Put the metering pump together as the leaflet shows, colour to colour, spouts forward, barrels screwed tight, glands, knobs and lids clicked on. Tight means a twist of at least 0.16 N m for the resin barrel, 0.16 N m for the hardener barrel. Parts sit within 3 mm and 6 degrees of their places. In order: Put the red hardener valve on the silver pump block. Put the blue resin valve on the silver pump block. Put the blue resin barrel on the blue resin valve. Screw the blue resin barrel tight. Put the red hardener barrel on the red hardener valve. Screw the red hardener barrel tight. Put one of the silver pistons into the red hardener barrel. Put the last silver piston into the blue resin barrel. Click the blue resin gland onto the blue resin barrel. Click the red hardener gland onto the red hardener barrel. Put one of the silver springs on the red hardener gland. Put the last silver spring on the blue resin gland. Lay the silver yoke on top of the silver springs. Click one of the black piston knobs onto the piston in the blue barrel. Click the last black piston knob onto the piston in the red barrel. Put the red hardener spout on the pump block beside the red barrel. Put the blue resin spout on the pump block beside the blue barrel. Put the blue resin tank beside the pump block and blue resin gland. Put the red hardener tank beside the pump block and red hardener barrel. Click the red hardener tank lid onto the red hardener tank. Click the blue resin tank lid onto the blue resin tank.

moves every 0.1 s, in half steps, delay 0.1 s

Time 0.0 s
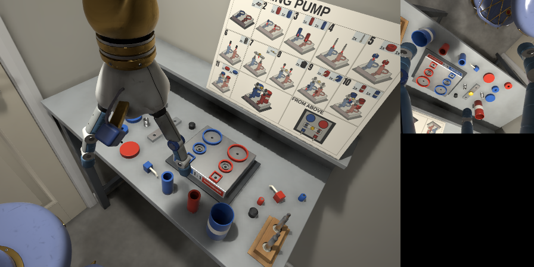C547 R481573313500600500417501556142t500418647i571541647m429541647e427512251

hold
B503496500
B510487500
B519475500
B527465500
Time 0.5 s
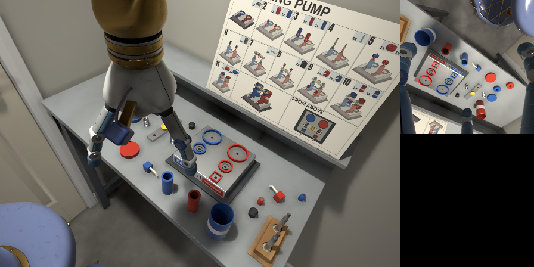C547 R485573313501600500417501556142t500418647i571541647m429541647e430512252

B532459500
B534457500
B532460500
B526467500
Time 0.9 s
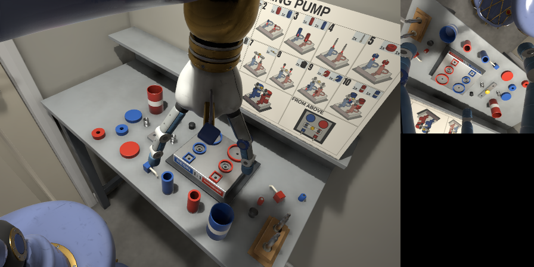C547 R508573314500600500417501556142t500418647i571541647m429541647e451512253

B517477500
B508489500
hold
hold
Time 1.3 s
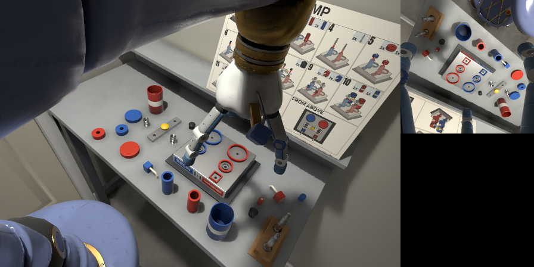C547 R518573315500600500417500556142t500418647i571541647m429541647e464512254

hold
hold
hold
hold
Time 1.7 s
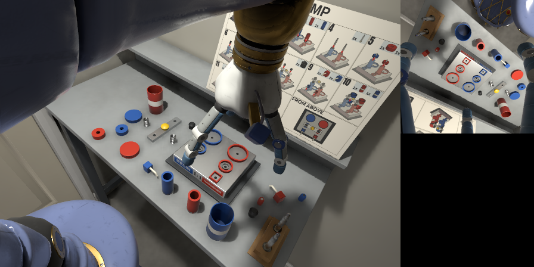C547 R518573315500600500417501556142t500418647i571541647m429541647e464512254

hold
R502502500500502500500t500503500i498499500m502499500
R502504502500506500500t500508500i493496500m507496500
R504508503500510500500t500512500i490494500m510494500
R505510505500514500500t500511500i490495500m510495500
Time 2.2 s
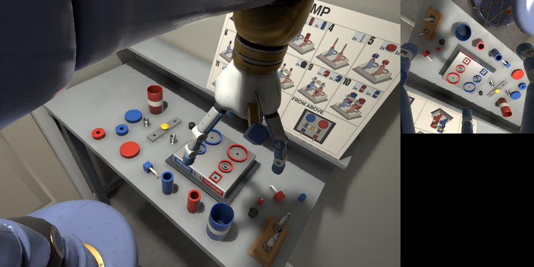C547 R518573315500600500418501557141t500422647i568539647m432539647e464512254

R509514507500520500500t500508500i491495500m509495500
R513520508500524500500t500506500i491495500m509495500
R513524508500528500500t500505500i491494500m509494500
R515524510500530498500t500505500i491495500m509495500
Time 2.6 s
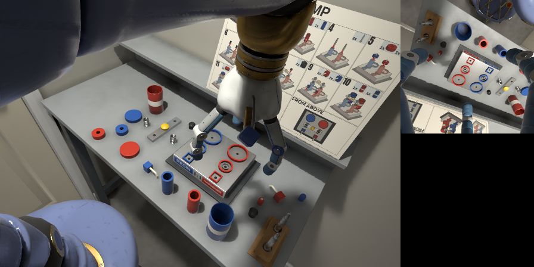C547 R520577316500600499427500568115t500434647i556533647m444533647e463510259

R514524512500532498500t500506500i491495500m509495500
R515524510500532500500t500507500i490495500m510495500
R515524510500532500500t500508500i490494500m510494500
R517526510500532498500t500509500i490494500m510494500
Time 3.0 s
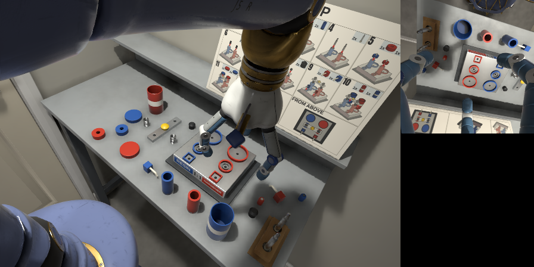C547 R523582318500600499445501583094t500441647i545526647m455526647e462509265

R517526510500532498500t500509500i490494500m510494500
R515526510500530500500t500508500i495497500m505497500
R517526510500530500500t500509500i496497500m504498500
R517524510500532498500t500507500i499499500
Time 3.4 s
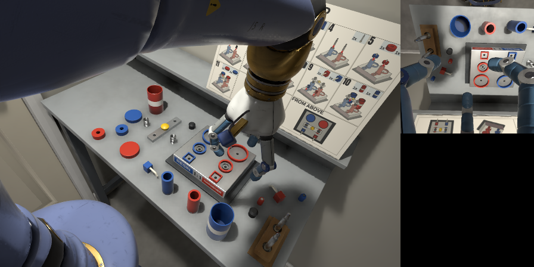C547 R526588321500600499466501594070t500452647i535520647m465520647e467510267

R515524510500532498500t500508498i487493496m513493496
R515526510500532498500t500502500i499500500m501499500
R515526510502530500500t500503499i498499499m502499499
R515524510502530500500t500502500i505503501m495503501
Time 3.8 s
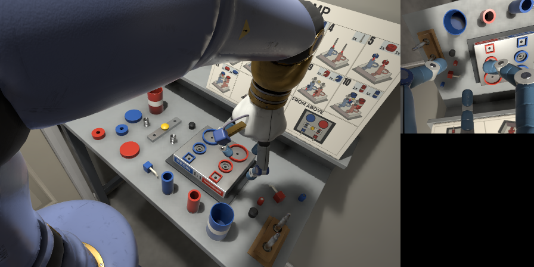C547 R529593323500600499490501599053t500460646i527516645m473516645e473512268

R515524510500532500500t500503500
R515524510500532500500
R515524510500530498500
R513522508500526498500e512504512
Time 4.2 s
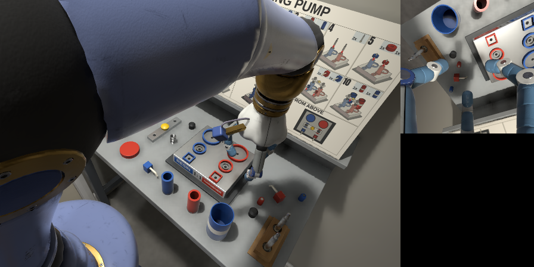C547 R533599325499600499513501599058t500462646i532519646m468519646e479515269

R509516507500520500500
R507512505500516500500
R506510503500512498500
R504506503500508498500
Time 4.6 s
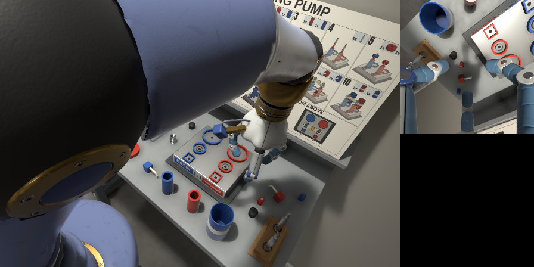C547 R535603327499600499529501596059t500463646i532519646m468519646e482516271

hold
hold
hold
hold
R502500500500502500500t500505500i496497500m504497500
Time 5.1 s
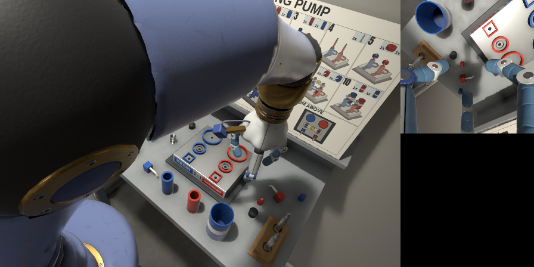C547 R535604327500600499532501595059t500463646i532519646m468519646e482516271

R502502500500506500500t500511500i491495500m509494500
R504506499500510500500t500503499i495497499m505497499
R506508499500514500500t500514495i482490493m518490493
R510510499500518500500t500503500i498499500m502499500
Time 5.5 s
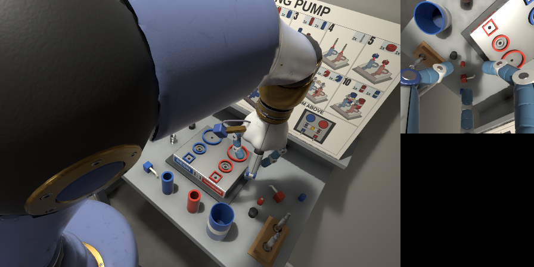C547 R536604327500600499536501593044t500470646i526515646m474515646e482516271

R514512500500524500500t500502502i499499502m501499502
R516516498500528500500t500497502i505503503m495503503
R516516498500530500500t500510497i487492495m513492495
R516516498500530500500t500501500i500500501m500500501e519512497
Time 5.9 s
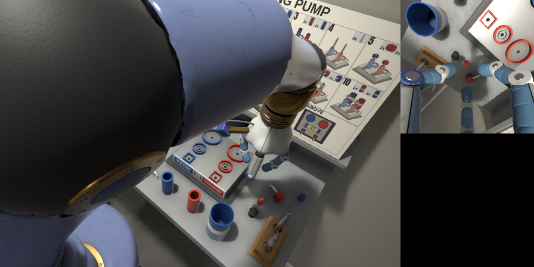C547 R539607327500600499552501586037t500473646i523513646m478513646e485518272

R516516498500532500500t500506498i492495497m508495497
R519518497500532498500t500495502i507504503m493504503e521514495
R516518498500530498500
R516518498500530500500e519514495
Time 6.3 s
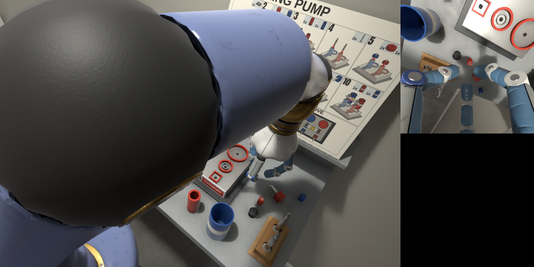C547 R542611326499600499570501571024t500478645i517509644m484509644e489520272

R516518498500532500500e521516493
R517518496500530500500
R514518498500530500500e517514496
R512518500500532498500e519514493
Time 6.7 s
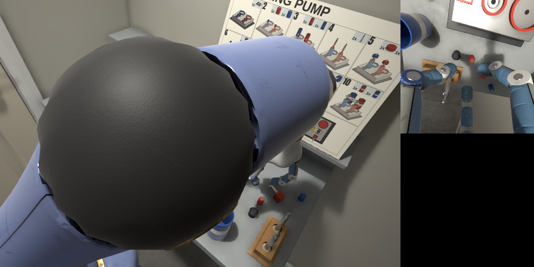C547 R546615326499600499584501554035t500475646i522513647m478513647e494524271

R512520498500532498500
R512520498500530500500
R510520499500530500500e512512500
R510522499500530498500
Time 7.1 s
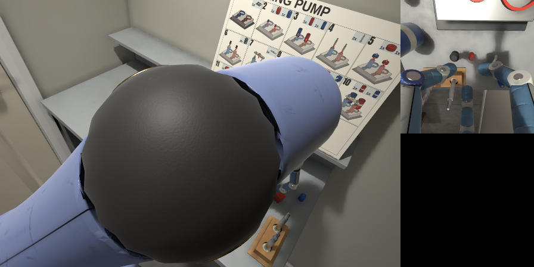C547 R549619325499600499595501532035t500474646i522513647m478513647e498526271

R508522497500530498500e515516492
R506522499500530500500
R506524499502530500500e515516494
R506524501500518500500
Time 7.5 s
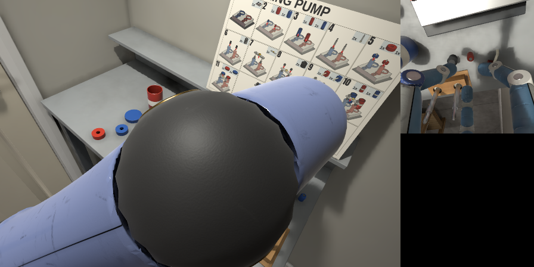C547 R550624325499600499599501510035t500474646i522513647m478513647e501530270

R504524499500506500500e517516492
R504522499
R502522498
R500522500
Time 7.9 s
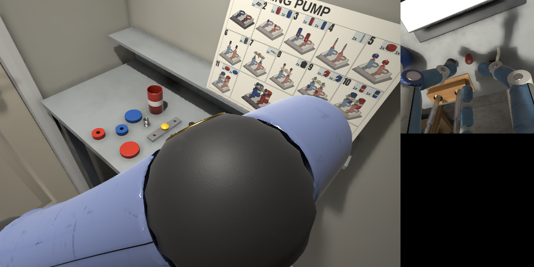C547 R551629325499600500600501502035t500474646i522513647m478513647e504533269

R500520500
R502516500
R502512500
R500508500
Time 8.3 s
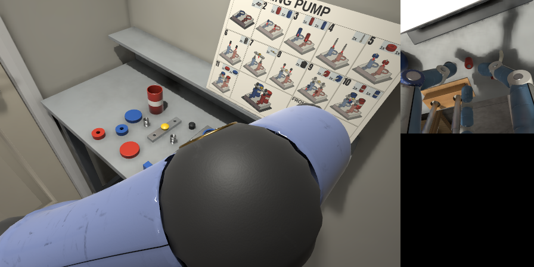C547 R552634325499600500600501502035t500474646i522513647m478513647e506535269

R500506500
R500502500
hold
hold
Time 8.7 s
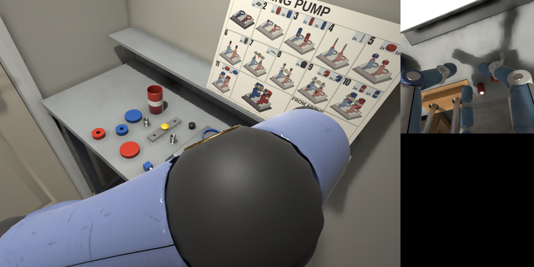C547 R552635325499600500600501502035t500474646i522513647m478513647e506535269

hold
R504500501500502500500t500501500i499500500m501500500
R508500501500504500500t500502500i497498499m503498499
R518500503500508500500t500507498i490494496m510494496
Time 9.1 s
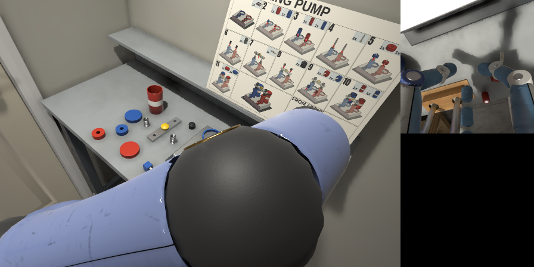C547 R552635325499600500600501501035t500475646i522513647m478513647e507535269

R526500504500514500500t500501499i498499499m502499499e516518500
R536500505500518500500t500506498i492496497m508496497e523528497
R544498502500522498500t500497501i504502502m496503502
R551498495500524498500i504502502e522532501
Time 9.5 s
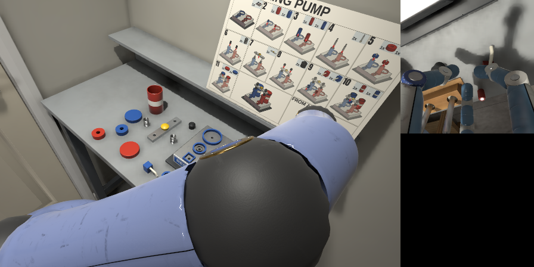C547 R557635326499600500600501492024t500479645i517510644m484509644e510539270

R552498487500528500500e523536493
R550502475500528500500t500499501
R541504465500528498500
R528506460500526498500
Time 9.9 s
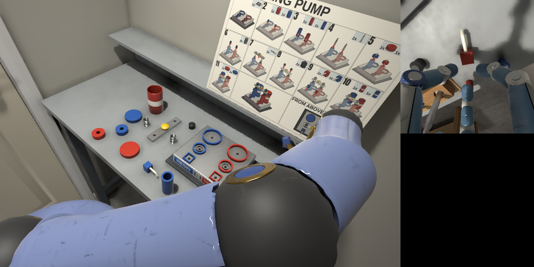C547 R568635323499600500596501473031t500476646i520511646m480512646e514546269

R516508458500522498500e501506476
R503512464500518498500
R494512473500516500500e498504473
R492508483498512500500
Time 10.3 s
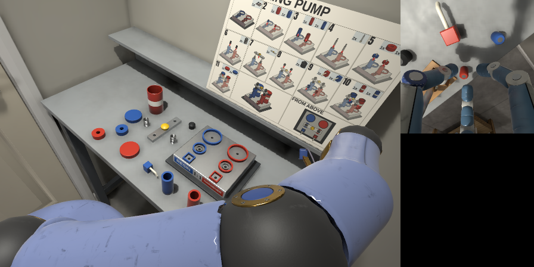C547 R572637315500600501590501457031t500477647i520512646m480512646e515547265

R495504489
R497500495500502500500
hold
R500500500
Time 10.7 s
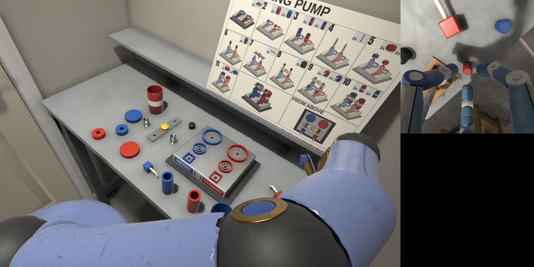C547 R571638313500600500588500452031t500477647i520512646m480512646e514547262

hold
hold
R500504502
R500508502
R500512500
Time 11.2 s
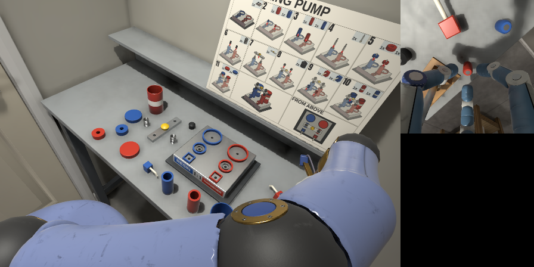C547 R571639313500600500588500452031t500477647i520512646m480512646e514547262

R500512500
R500512500
R500512500
R500512500
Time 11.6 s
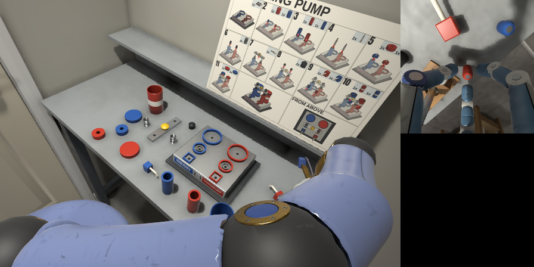C547 R571641313500600500588500452031t500477647i520512646m480512646e515549262

R500510500
R500510500
R500508500
R500506500
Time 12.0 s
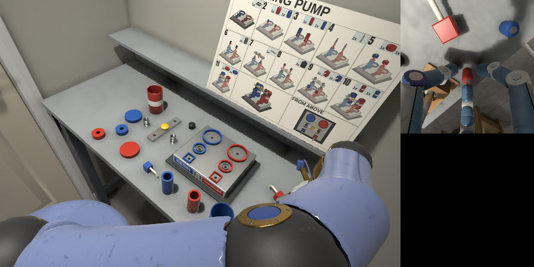C547 R571644313500600500588500452031t500477647i520512646m480512646e516550262

R500504500
R500504500
hold
R498502500
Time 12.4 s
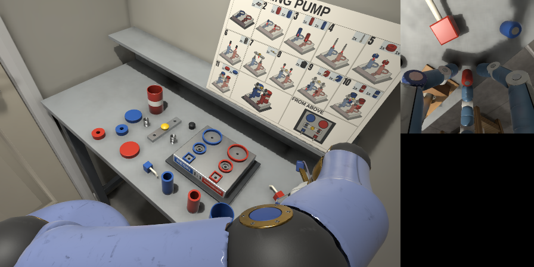C547 R571645313500600500588500452031t500477647i520512646m480512646e516550263

R498502500
R500504500
hold
R500500500t500499500
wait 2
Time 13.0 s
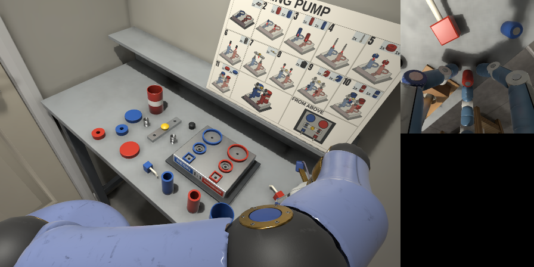C547 R571645313500600500588500452031t500477646i520511646m480512646e516550262

hold
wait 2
R500496500
R502492500
R502490500
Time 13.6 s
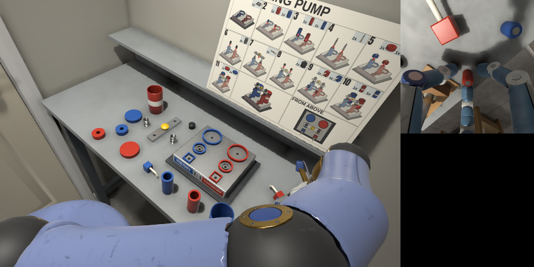C547 R571644313500600500588500452031t500476646i520512646m480512646e516550262

R500490500
hold
hold
hold
